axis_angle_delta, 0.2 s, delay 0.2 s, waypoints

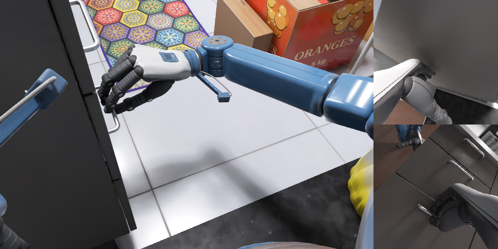R 564 -376 324, 57 59 -57, 40 41 82, 9, tips 22 53 176, 34 84 178, 9 84 178, -14 57 94, -30 56 85. L 509 -4 528, 0 0 -100, -100 0 0, 136, tips 21 16 175, 30 -149 177, 6 -149 178, -18 -150 173, -40 -147 146. Camera 236 22 911, 21 -56 -80, -93 -37 2

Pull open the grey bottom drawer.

right rotation: 0.31 0.73 -0.61 0.5; gripper: 0.0; thumb: 0.0 0.8 -0.3; index: -0.1 -0.4 -0.1; middle: 0.0 -0.5 -0.2; ring: -0.1 0.0 0.0; little: 0.0 0.0 -0.1
left position: 0.0 0.0 0.0
